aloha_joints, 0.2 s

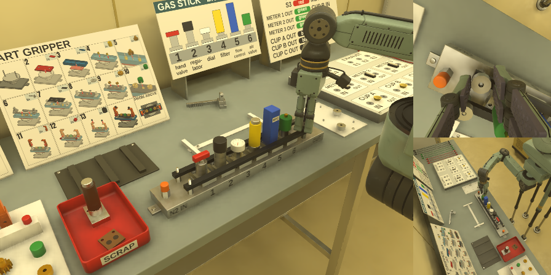R joints 90 99 -73 124 107 -98 10, 564 -168 76, 0 0 -100, -45 89 0, 28. Torso joints 615. Base. Camera 96 460 526, 69 -47 -55, -58 -81 -4
[1.571, 1.733, -1.282, 2.169, 1.871, -1.712, 0.180, 0.24, 0.615, 0.000, 0.000, 0.000]

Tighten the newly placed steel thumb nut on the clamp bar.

[1.567, 1.726, -1.276, 2.166, 1.869, -1.722, -0.325, 0.24, 0.613, 0.000, 0.000, 0.000]
